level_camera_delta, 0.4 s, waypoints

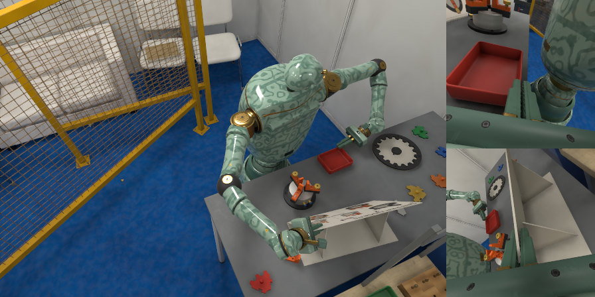R 291 1005 421, 71 52 48, 20 50 -84, 3. L 538 1200 939, -87 35 -35, -38 0 93, 3. Base. Camera 2093, -4 79 62, 100 5 0

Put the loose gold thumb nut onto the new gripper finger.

R501500499501500498497 L500505500502500498513 B500500501
